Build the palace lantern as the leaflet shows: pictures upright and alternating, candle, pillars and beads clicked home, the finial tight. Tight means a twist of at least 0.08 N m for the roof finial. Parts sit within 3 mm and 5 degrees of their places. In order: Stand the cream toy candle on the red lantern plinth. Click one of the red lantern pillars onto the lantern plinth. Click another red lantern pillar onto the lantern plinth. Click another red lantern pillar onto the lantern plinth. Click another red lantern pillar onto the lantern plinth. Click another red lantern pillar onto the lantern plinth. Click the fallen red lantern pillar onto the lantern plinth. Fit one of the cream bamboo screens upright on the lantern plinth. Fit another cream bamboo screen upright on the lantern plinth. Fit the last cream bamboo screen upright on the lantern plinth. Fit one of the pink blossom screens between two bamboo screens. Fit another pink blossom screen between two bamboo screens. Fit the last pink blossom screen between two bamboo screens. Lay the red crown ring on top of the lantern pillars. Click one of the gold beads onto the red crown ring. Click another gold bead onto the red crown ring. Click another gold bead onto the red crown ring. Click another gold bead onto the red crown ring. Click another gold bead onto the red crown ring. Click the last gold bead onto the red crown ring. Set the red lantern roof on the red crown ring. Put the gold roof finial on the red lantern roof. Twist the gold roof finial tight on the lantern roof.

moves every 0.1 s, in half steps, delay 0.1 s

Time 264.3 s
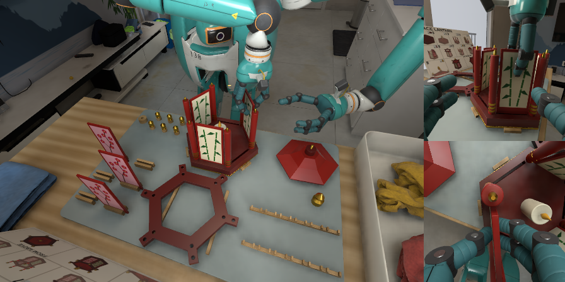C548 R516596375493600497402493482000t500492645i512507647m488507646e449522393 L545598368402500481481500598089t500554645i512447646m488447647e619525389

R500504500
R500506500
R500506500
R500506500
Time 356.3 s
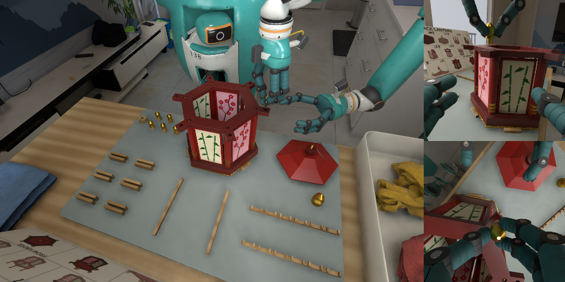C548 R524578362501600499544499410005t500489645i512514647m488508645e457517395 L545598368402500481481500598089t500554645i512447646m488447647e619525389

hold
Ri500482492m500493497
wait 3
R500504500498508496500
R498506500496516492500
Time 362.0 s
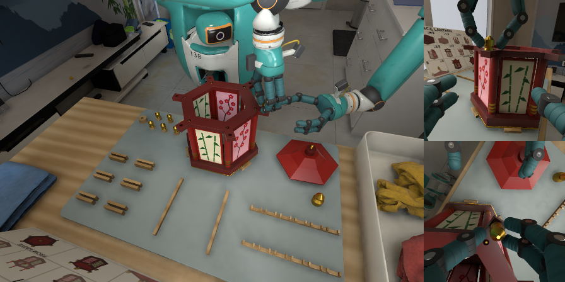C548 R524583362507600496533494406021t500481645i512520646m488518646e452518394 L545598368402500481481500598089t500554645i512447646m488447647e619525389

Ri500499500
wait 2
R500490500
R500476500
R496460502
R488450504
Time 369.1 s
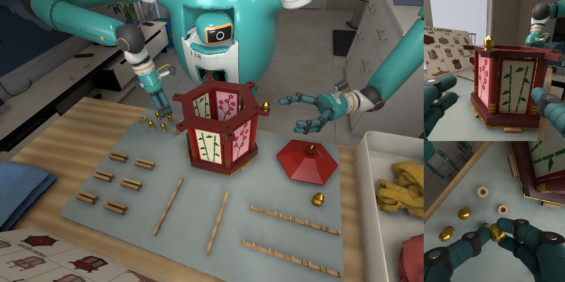C548 R448605394517598494543487410006t500488645i512511646m488511646e373532429 L545597368402500481481500598089t500554645i512447646m488447647e619525388

R488398506500500500500e490434528
R494398504
R500400504
R520412502500500500500
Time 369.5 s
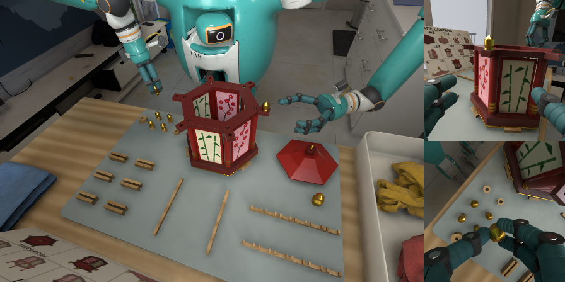C548 R447583395517598493543487411006t500488645i512511646m488511646e371519435 L545598368402500481481500598089t500554645i512447646m488447647e619525389

R552432497
R580456495e551468435
R596474493
R602488495500500500500
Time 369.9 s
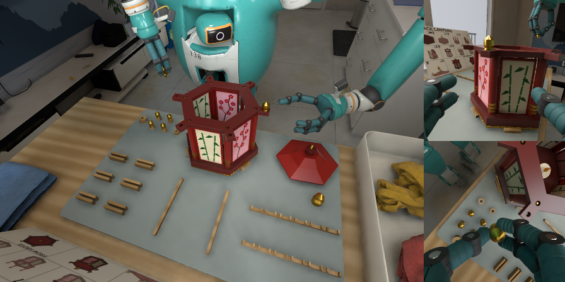C548 R459573395517598493543487411006t500488645i512511646m488511646e378513427 L545598368402500481481500598089t500554645i512447646m488447647e619525389

R606496495
R606500495
R608502495e595484439
R606502493498500498500
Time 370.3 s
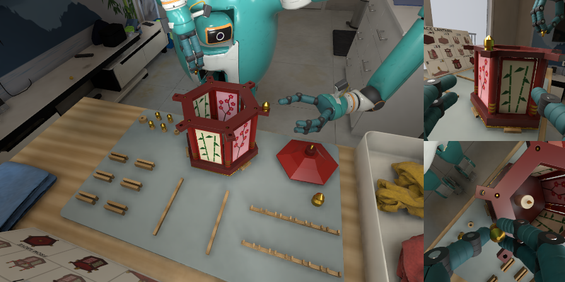C548 R482572394516598494543487411006t500488645i512511646m488511646e396510410 L545598368402500481481500598089t500554645i512447646m488447647e619525389

R606500493
R604502495
R604500493
R594504493
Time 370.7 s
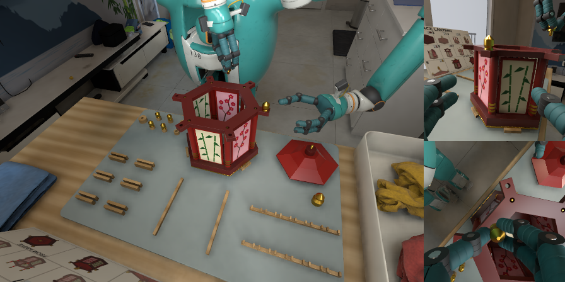C548 R507572392516598493543486411006t500488644i512511646m488511646e424508398 L545598368402500481481500598089t500554645i512447646m488447647e619525388

R574510495
R546516498
R518522500
R502524500e506504498
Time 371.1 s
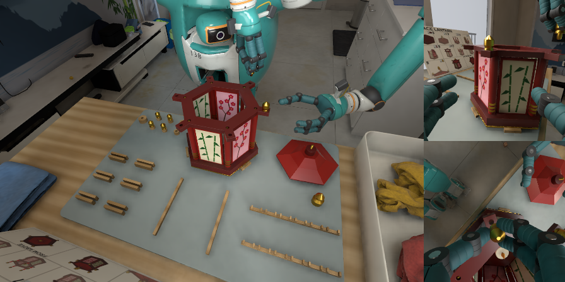C548 R518575391517598493543486411006t500488644i512511646m488511646e434509396 L545598368402500481481500598089t500554645i512447646m488447647e619525388

R498522500
R500516500
R500510500
R500506500
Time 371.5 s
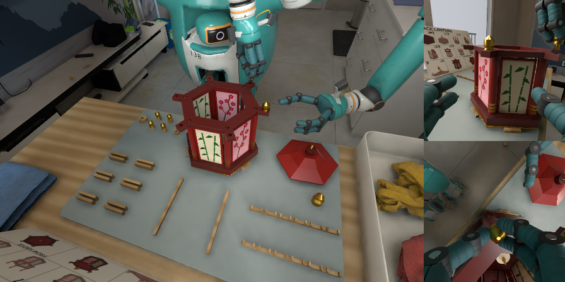C548 R518579391517598493543486411006t500488644i512511646m488511646e435510396 L545598368402500481481500598089t500554645i512447646m488447647e619525389

hold
hold
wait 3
R498500500500500504500
R498502502500498508500
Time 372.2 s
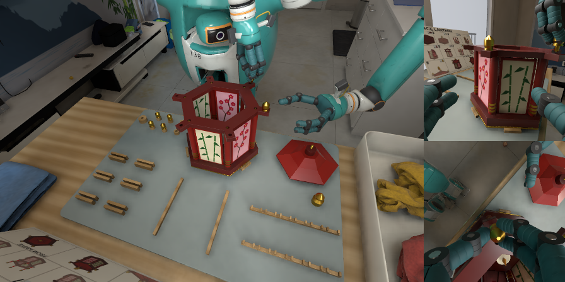C548 R518579391516598493543486411006t500488644i512511646m488511646e435510396 L545598368402500481481500598089t500554645i512447646m488447647e619525389

R500502502502498508500
R500502502502500506500
hold
hold
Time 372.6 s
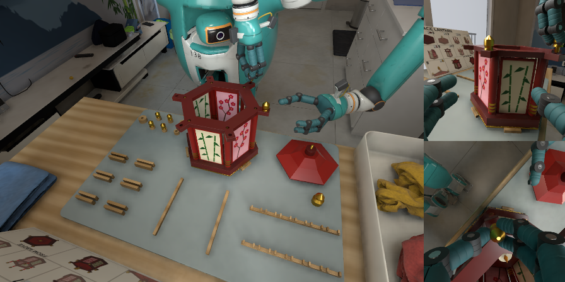C548 R518580392512599494544489411006t500488644i512511646m488511646e437510396 L545598368402500481481500598089t500554645i512447646m488447647e619525389

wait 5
Ri500490496m500487494
R500502500
R502504500
R502504502
